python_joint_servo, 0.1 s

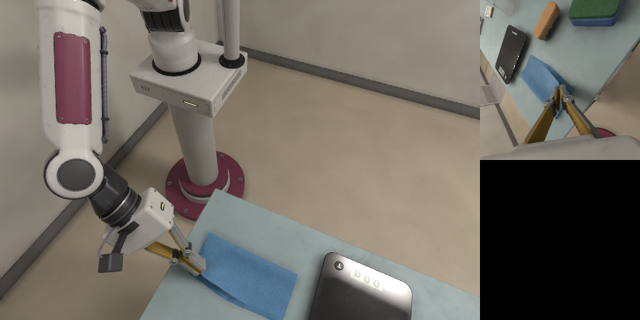R joints -22 47 84 52 45 125, 574 397 886, 2 62 -79, 65 -60 -46, 3. Camera 659 528 1423, -53 -24 -82, -42 91 0
arm.servo_j([-0.391, 0.824, 1.458, 0.913, 0.791, 2.180])
arm.gripper.move(0.003)

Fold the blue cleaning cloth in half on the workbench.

arm.servo_j([-0.379, 0.826, 1.468, 0.942, 0.794, 2.166])
arm.gripper.move(0.006)
